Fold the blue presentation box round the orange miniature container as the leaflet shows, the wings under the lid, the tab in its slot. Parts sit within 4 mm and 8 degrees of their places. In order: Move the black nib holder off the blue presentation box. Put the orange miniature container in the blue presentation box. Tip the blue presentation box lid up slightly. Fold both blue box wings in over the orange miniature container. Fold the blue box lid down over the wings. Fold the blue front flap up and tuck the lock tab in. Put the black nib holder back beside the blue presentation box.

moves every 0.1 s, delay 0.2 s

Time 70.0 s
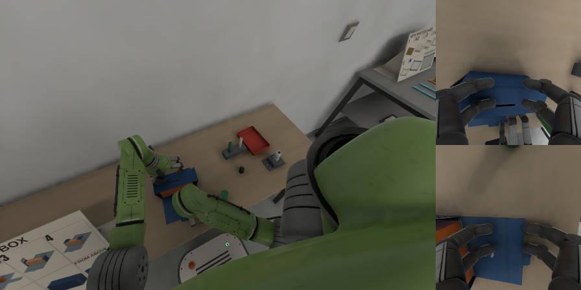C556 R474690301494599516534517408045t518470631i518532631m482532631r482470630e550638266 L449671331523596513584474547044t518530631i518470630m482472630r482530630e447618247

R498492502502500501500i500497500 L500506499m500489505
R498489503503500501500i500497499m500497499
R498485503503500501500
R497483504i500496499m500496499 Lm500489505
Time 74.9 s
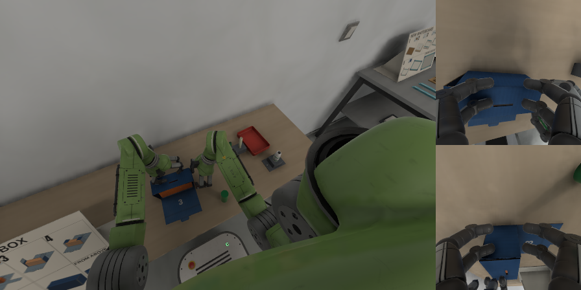C556 R477679329465593486535499406044t518470631i518530631m482530630r482470631e536636273 L449670330523597513584474547044t518530631i518470630m482468631r482530630e447618247

R497499498r500502500 Lm500497504
R496499498
R496499498
Lm500497503
Lm500497503
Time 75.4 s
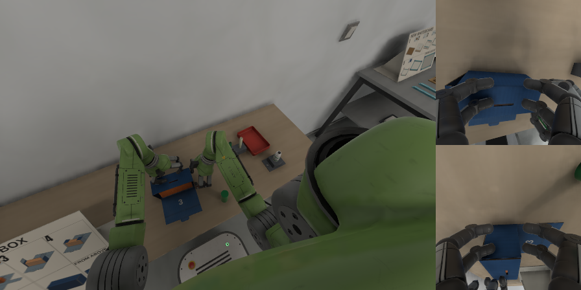C556 R476679329465593486535499406044t518470631i518530631m482530630r482471631e536636273 L449670330523597513584474547044t518530631i518470630m482469631r482530630e447618247

Lm500497503
hold
Rr500500499
Lm500498503
hold
R501500498
R507501493502500499500
R513502485503500497500r500500501
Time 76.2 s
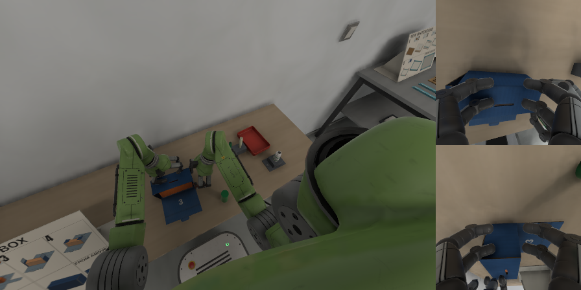C556 R476679329465593486535499406044t518470631i518530631m482530630r482470630e537636273 L449670330523597513584474547044t518530631i518470630m482469631r482530630e447618247

R514504471507500493500
R511507460510500489500 Lm500498502
R501509455512500487500
R490509456513500487500
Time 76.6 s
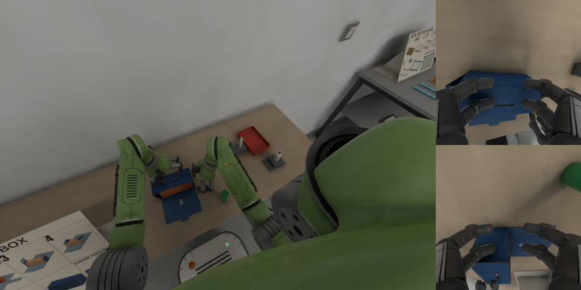C556 R481680320472596493535504406044t518470631i518530631m482530630r482470631e545636262 L449670330523597513584474547044t518530631i518470630m482470631r482530630e447618247

R481509459512501488500
R478510464511501490500
R482514475507500493500
R489517487503499496500
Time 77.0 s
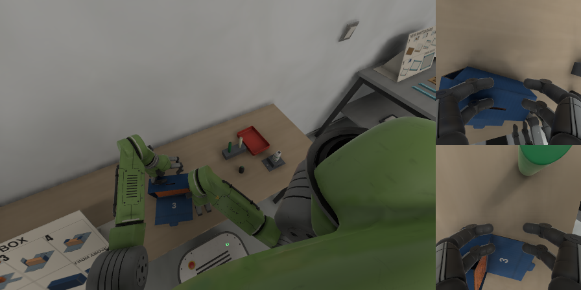C556 R477684304489599512535515408044t518470631i518530631m482530630r482470631e551636264 L449670330523597513584474547044t518530631i518470630m482469631r482530630e447618247

R495512496r500500499 Lm500500503
hold
R499500500
Lm500498503
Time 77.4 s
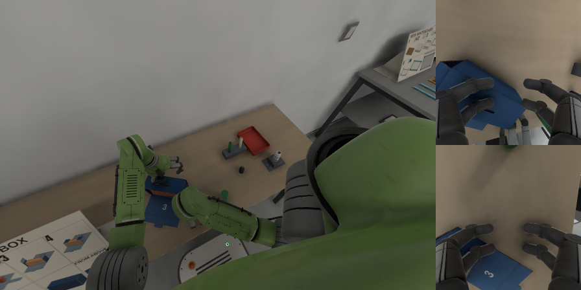C556 R474689299493598517536519408044t518470631i518530631m482530630r482471630e551637266 L449670330523596513584474547044t518530631i518470630m482470630r482530630e447618247

R500499499499501499500
R502498493499505499500
R504497486498511498500r500499501 Lm500497503
R502497483496518500500
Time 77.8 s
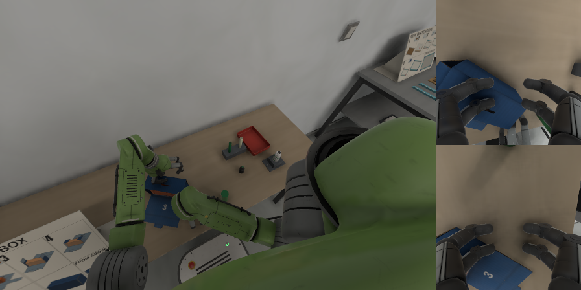C556 R474689298494599516534517408044t518470631i518530631m482530630r482470630e551637266 L449670330523596513584474547044t518530631i518470630m482471630r482530630e447618247

R497498485495524503500
R491499487495527505500 Lm500496503
R488499489495529507500
R487499491495530507500 Lm500496503
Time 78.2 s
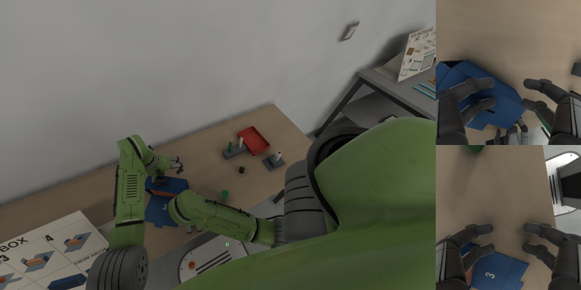C556 R474688292496599512507513401044t518470631i518530631m482530630r482469631e550638267 L449670330523596513584474547044t518530631i518471630m482471630r482530630e447618247

R487499494495530507500
R487499496495529507500
R488499498495529507500 Lm500495503
R488499500494529506500
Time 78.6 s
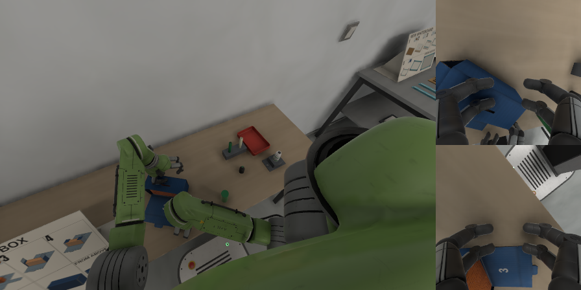C556 R468688288491599508464504407044t518470631i518530631m482530630r482469631e548640268 L449670330523596513584474547044t518530631i518471630m482471630r482530630e447618247

R488499501493530506500
R488499503494530506500
R488499505494530506500 Lm500495503
R488500508493529505500
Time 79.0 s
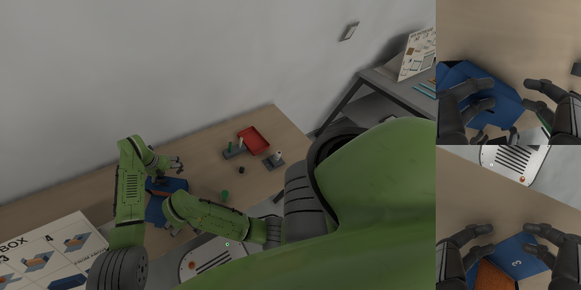C556 R463687288485599505428492431044t518470631i518530631m482530630r482469631e545642268 L449670330523596513584474547044t518530631i518471630m482471630r482530630e447618247

R488501511493529505500
R489502515495526504500
R491502518496522503500
R492502517497517502500
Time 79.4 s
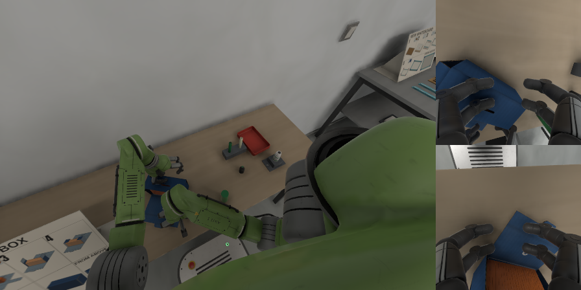C556 R457688292480598503407482468044t518470631i518530631m482530630r482469631e541644269 L449670330523596513584474547044t518530631i518470630m482470630r482530630e447618247

R494501514498513502500 Lm500494503
R497500508499507501500
hold
hold
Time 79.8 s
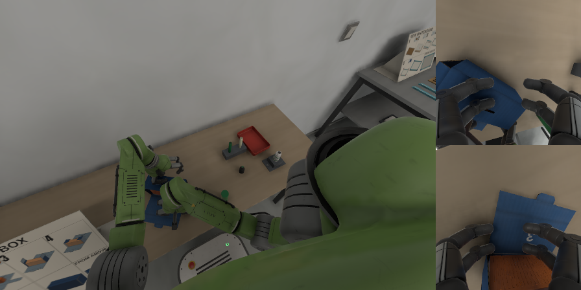C556 R454688299478597504403478491044t518470631i518530631m482530630r482469631e538644270 L449670330523596513584473547044t518530631i518471630m482470630r482530630e447618247

hold
R501499501
R501498503500499501500
R503498503500497501500
R504499503500495500500
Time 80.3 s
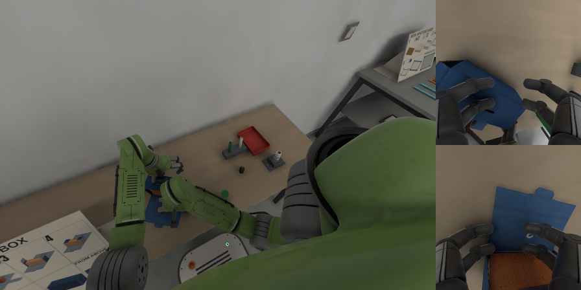C556 R454688300478597504403478491044t518470631i518530631m482530630r482469631e538644270 L449670330523596513584473547044t518530631i518470630m482470630r482530630e447618247

R506500503500492499500
R507500505501490500500
R509500506501488500500
R510500506500486500500
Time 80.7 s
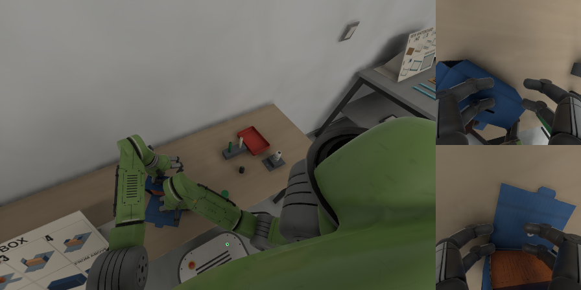C556 R456688301477597502404478483044t518470631i518530631m482530630r482470631e539644269 L449670331523596513584473547044t518530631i518470630m482470630r482530630e447618247

R510500507500485500500 Lm500493503
R510500509500485500500r500500499
R510499509500485500500
R509499509500485500500
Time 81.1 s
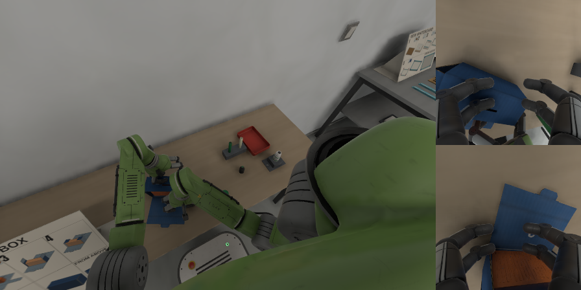C556 R460688303477597497409478464044t518470631i518530631m482530630r482470631e540643269 L449670331523596513584473547044t518530631i518470630m482470630r482530630e447618247

R509500509501485500500r500499500
R508500510501485499500 Lm500494504
R507500510500485499500r500499501 Lm500494504
R507500511500485500500
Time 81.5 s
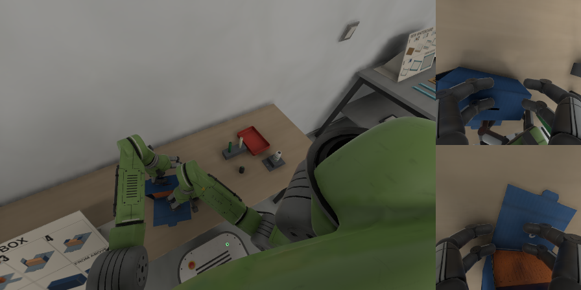C556 R464688307478597493419478446044t518470631i518530631m482530630r482471630e539643269 L449670331523596513584473547044t518530631i518470630m482470630r482530630e447618247

R506500511500485500500
R504500510501487500500r500498501
R502500508501491500500
R501500505500495500500
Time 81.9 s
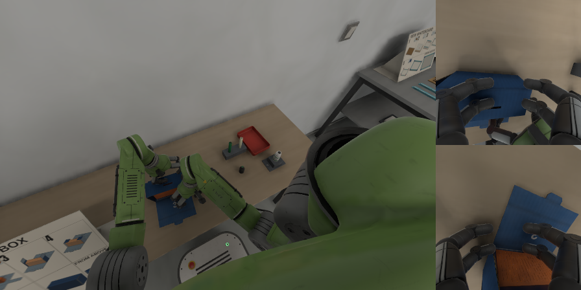C556 R467688311480597488432478430044t518470631i518530631m482530630r482471630e537642271 L449670331523596513584474547044t518530631i518471630m482470631r482530630e447618247

Re497492503
hold
R499499501r500497501
hold
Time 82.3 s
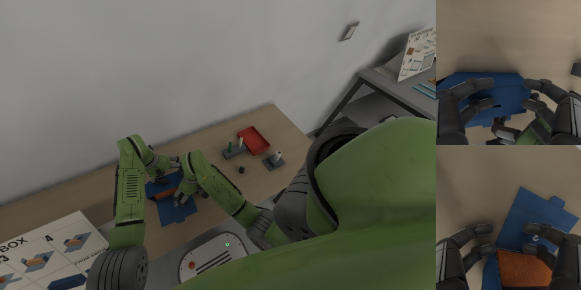C556 R468688313481597487437477426044t518470631i518530631m482530630r482471630e537641271 L449670331523596513584474547044t518530631i518471630m482469631r482530630e447618247

R501499500501499500500r500496501 Lm500495503
R507496494
R514494487502496499500r500497501 L502505498
R513493481504488498500r500501500
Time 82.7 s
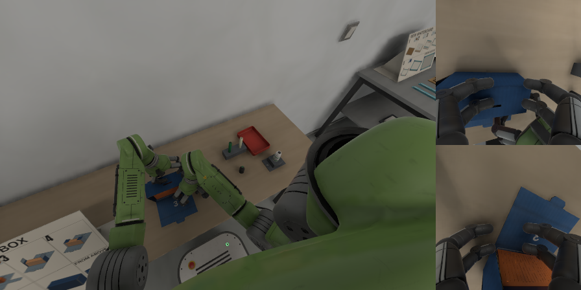C556 R469688312481597487438478425044t518470631i518530631m482530630r482469631e538641270 L449670330523596513584474547044t518530631i518470630m482470631r482530630e447618247

R509494479507479497500
R504494480510473497500
R501496482511471497500
R499497484510471496500
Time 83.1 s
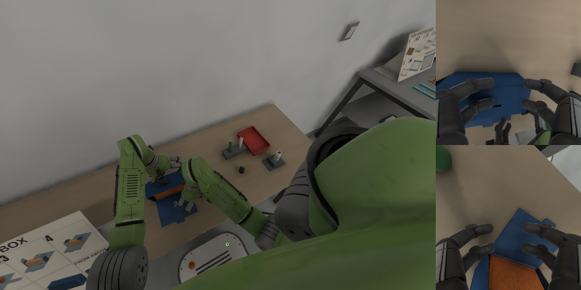C556 R473685304487599493459488409044t518470631i518530631m482530630r482469631e543639266 L449670331523596513584474547044t518530631i518470630m482469630r482530630e447618247

R499499486510472496500 Lm500496504
R497502488510472497500
R495505491510472497500
R495507493510473497500
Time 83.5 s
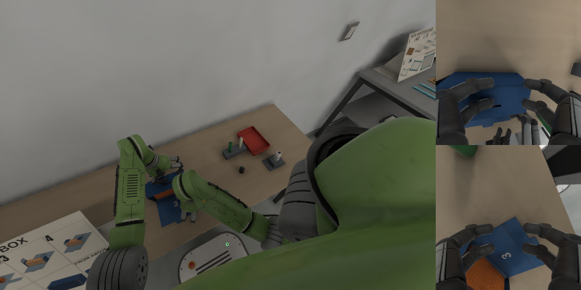C556 R472685299492600504500504400044t518470631i518530631m482530630r482469631e546638266 L449670331523596513584474547044t518530631i518470630m482469631r482530630e447618247

R495508495509475497500
R496507497507480498500
R497505498505486499500
hold
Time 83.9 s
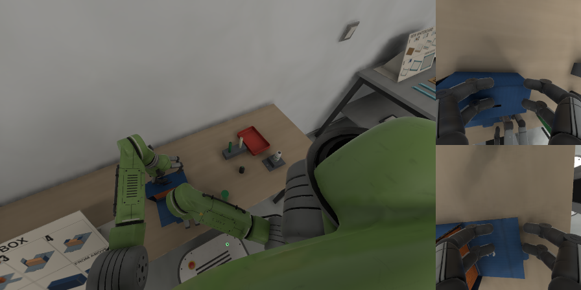C556 R470688297493599515535516408044t518470631i518530631m482530630r482469631e547638267 L449670331523596513584474547044t518530631i518470630m482470631r482530630e447618247

R500500499501498500500 Lm500496503
hold
hold
R499503501 L502506498
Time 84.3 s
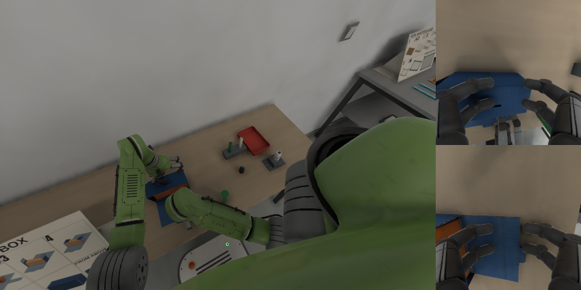C556 R470688297493598517541518411044t518470631i518530631m482530630r482469631e548638267 L449670331523596513584474547044t518530631i518470630m482470631r482530630e447618247

R497505503499501500500 L501507498
R497505503
R498503503 Lm500496504
R499501503
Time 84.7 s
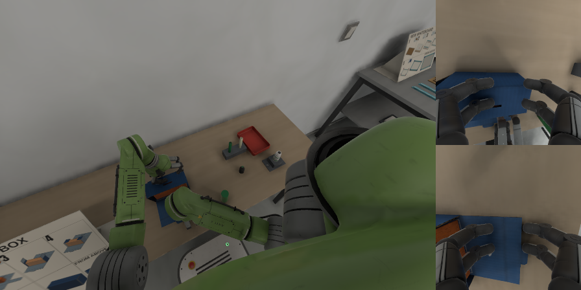C556 R469690298493599516540517410044t518470631i518530631m482530630r482469631e546639267 L449670331523596513584474547044t518530631i518470630m482470630r482530630e447618247

R499500504m500500501
R498500506
R498501506 Lm500495505
R498501506
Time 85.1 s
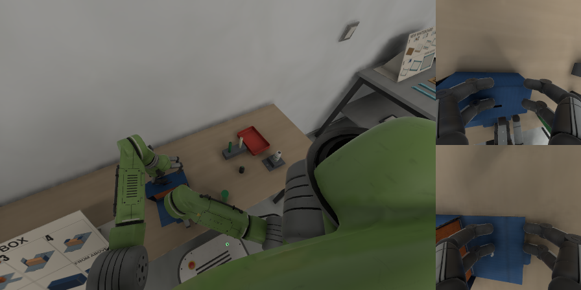C556 R468690299493599515540517410046t518470631i518532631m482532631r482469631e545639268 L449670331523596513585474547044t518530631i518471630m482471630r482530630e447618247

Ri500496500m500496500e501495499 L502506499
R499502504i500495500m500495500
Ri500494500m500493500 Lm500494504
Ri500493500
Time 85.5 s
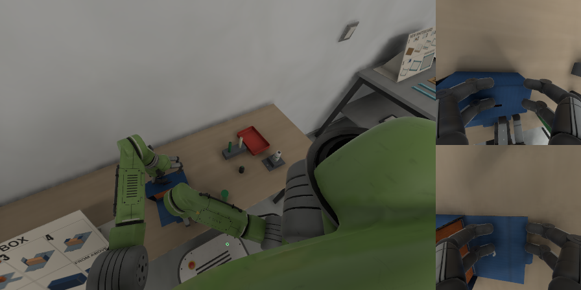C556 R468690300493599515540516410048t518470631i518534631m482534631r482469631e544638268 L449670331523596513585474546044t518530631i518471630m482471631r482530630e447618248

R500500503i500492499m500492499 Lm500494504
R500498503i500492499m500491499
R499495503502500501500i500492499 Lm500494504
R498491503503500502500i500492498m500491498
R498487503503500502500i500492498 Lm500493504
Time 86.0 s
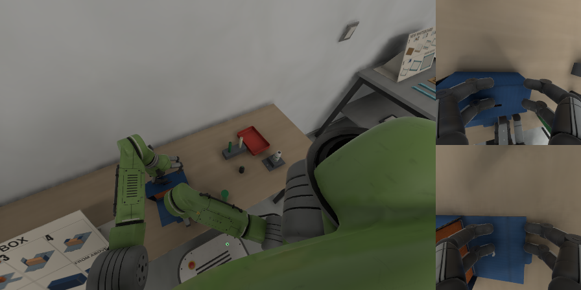C556 R468689300493599515540517410046t518470631i518532632m482533632r482469631e545638268 L449670331523596513585474547044t518530631i518470630m482470631r482530630e447618247

R497484505503500501500m500491498
R496482507i500492498
R495482508i500492497m500490497
R496481508502500501500i500496498m500495498
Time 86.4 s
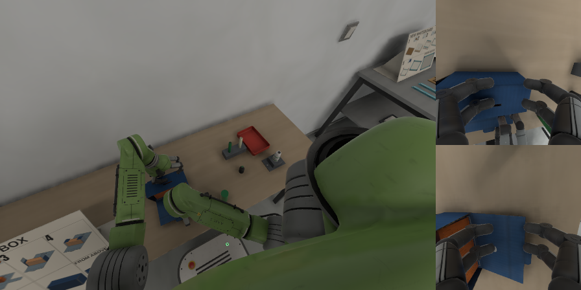C556 R468683301492598519540521411042t518470631i518529631m482529631r482469631e545637268 L449670331523596513585474546044t518530631i518470630m482470631r482530630e447618247

R497480508504500502500i500503501m500504501
R497480508506500503500i500505502
R496481509508500503500i500505501m500505501
R496482510510500504500
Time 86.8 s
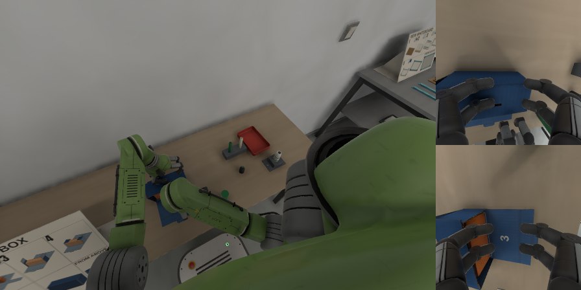C556 R466675305489597523539526412041t518470631i518527630m482527630r482469631e544635268 L449670331523597513584474547044t518530631i518470630m482470630r482530630e447618247

R496483509510500504500
R500483498505500502500m500501500
R504484488500500500500
R504489488498500499500 Lm500493505
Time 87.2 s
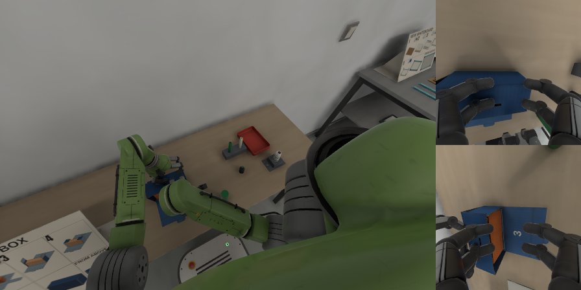C556 R465668307484593534538538415044t518470631i518530630m482529631r482469631e545635268 L449670331523597513584474547044t518530631i518471630m482470630r482530630e447618247

Re501494500 Le500505497
hold
Lm500492505
hold
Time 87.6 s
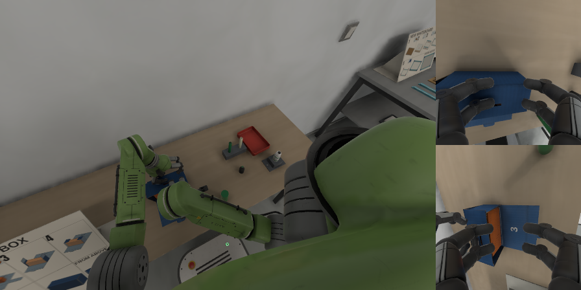C556 R466665304485593533538536415044t518470631i518530630m482530631r482469631e546633268 L449671331523597513584474547044t518530631i518470630m482470630r482530630e447619247

hold
R500500500
R500500501
hold
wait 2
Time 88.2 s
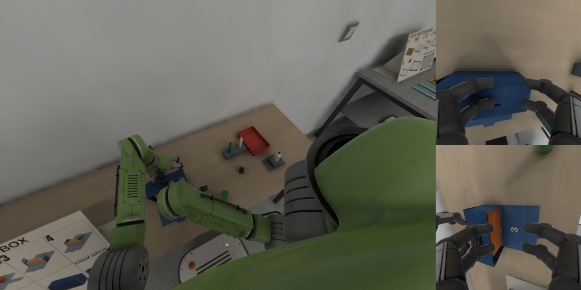C556 R466666305485593533538536415044t518470631i518530630m482530631r482469631e545633268 L449671331523597513584474547044t518530631i518471630m482470630r482530630e447619247

R502505497498500499500 L501507499498500498500
R504510495496500498500 L501508500495500496500
R505515492494500498500 L500509501492500495500
R506518490493499497500 L500509501491500494500
R507523489492499496500 L500509501490500494500m500492505
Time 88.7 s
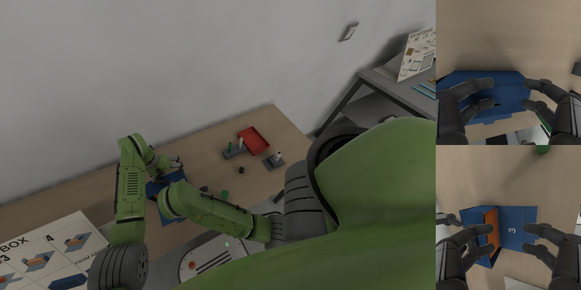C556 R467668303487595529539532414044t518470631i518530630m482530631r482469631e546633268 L449671331526596508584474548044t518530631i518470630m482470630r482530630e446617252

R507527490491499496500 L500509500490500494500
R505526493493499498500 L499509500490500494500
R502524497496499499500 L499509499491500494500
R500521499 L500509499493500495500
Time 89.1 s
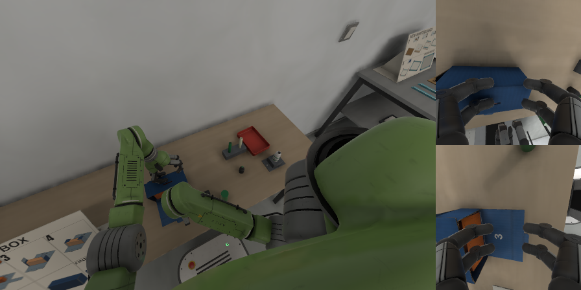C556 R470678299492598518541520411044t518470631i518530630m482530631r482469631e547635267 L449672331532594493582476552044t518530631i518470630m482470630r482530630e444613261

R500519500 L501509499495500496500
R499515501500500500500 L501509498
R499511501
R500506500
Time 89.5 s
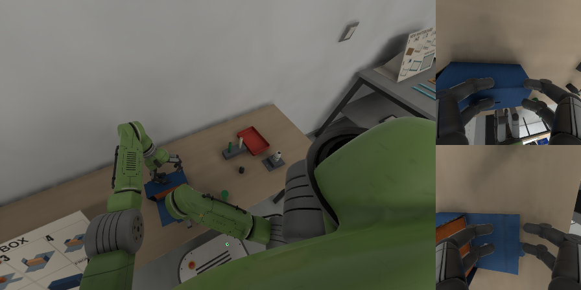C556 R470687298492598516542518411044t518470631i518530630m482530631r482469631e547637267 L449672331537591483580478555044t518530631i518471630m482469630r482530630e442611267

hold
hold
hold
R499502501
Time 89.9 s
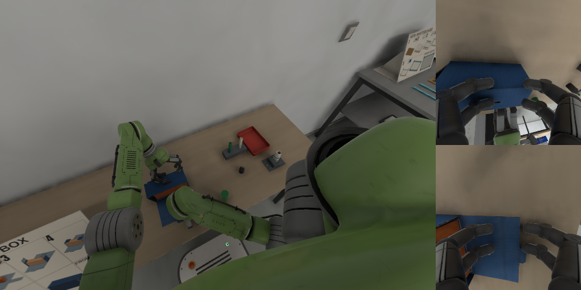C556 R470689298492598516542518411044t518470631i518530630m482530631r482469631e548638267 L449672331537591482580478555044t518530631i518471630m482470630r482530630e442611267

R498504503
R499504503
R499502503
R499501505
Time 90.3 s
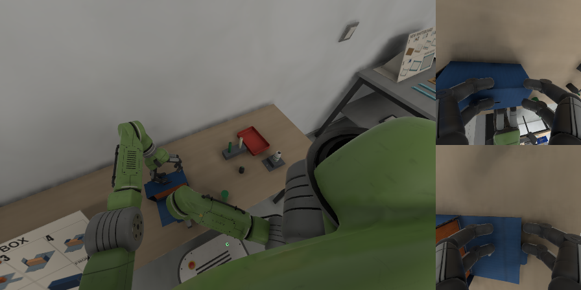C556 R469691299492598516542517411044t518470631i518530630m482530630r482469631e547638267 L449672331537591482581478555044t518530631i518471630m482470630r482530630e442611267

R498500507
R499498505
R499496504
R499494503i500497500 Lm500492506
